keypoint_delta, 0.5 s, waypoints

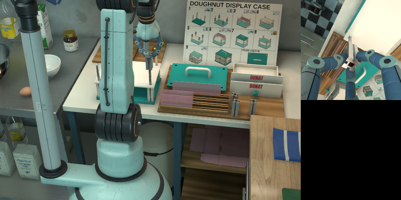R -34 854 1380, 2 100 4, 16 -4 99, 18, tips 0 -13 145, 17 10 146, -16 8 146. Base. Camera 1088, -2 61 79, 100 3 0

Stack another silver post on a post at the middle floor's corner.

R500508499502500515498502486t500505498i472494484m529494483
